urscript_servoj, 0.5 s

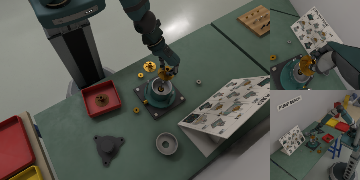R joints -28 34 112 -3 0, 549 282 220, 0 0 -100, 88 47 0, 13, tips 15 33 124, 21 63 125, 4 58 125. Torso joints 810. Base. Camera 841 -34 837, -39 22 -89, 48 88 0
servoj([-0.4969, 0.6002, 1.9524, -0.0563, 0.0080])
rq_move(220)
set_thumb([0.015, 0.033, 0.124])
set_index([0.021, 0.063, 0.125])
set_middle([0.004, 0.058, 0.125])
set_torso([0.810])
set_base([0.000, 0.000, 0.0000])

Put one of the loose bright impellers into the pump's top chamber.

servoj([-0.4659, 0.6554, 1.9296, -0.0890, 0.0019])
rq_move(254)
set_thumb([0.017, 0.051, 0.118])
set_index([0.020, 0.049, 0.120])
set_middle([0.004, 0.053, 0.123])
